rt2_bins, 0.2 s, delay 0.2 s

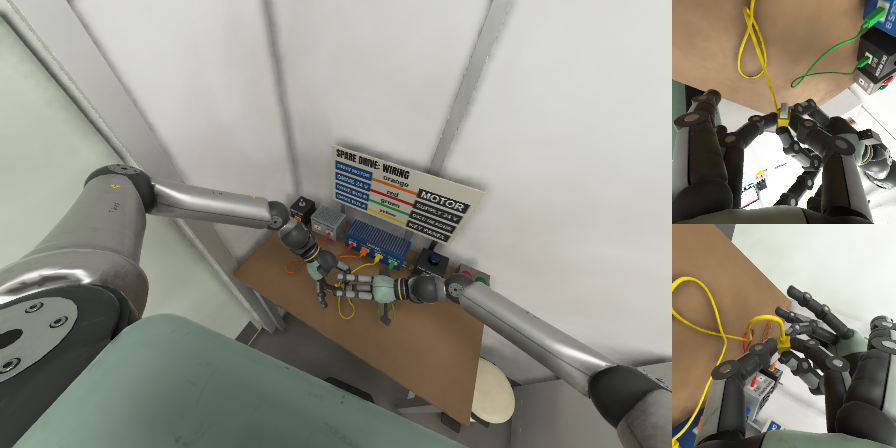R 420 96 150, -16 90 -41, -36 33 87, 9, tips 0 -15 144, 23 95 135, 0 12 146, -23 96 135. L 426 118 155, -4 -63 -78, 63 -62 46, 8, tips 0 13 144, 23 -77 146, 0 -13 146, -23 -78 145. Base. Camera 128 28 814, 61 23 -76, 35 -94 0

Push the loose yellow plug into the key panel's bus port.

0 128 127 128 128 128 128 255 128 128 128 128 125 130 128 128 128 128 124 130 128 128 128 128 128 128 255 128 126 127 128 128 128 128 131 126 128 128 128 128 128 128
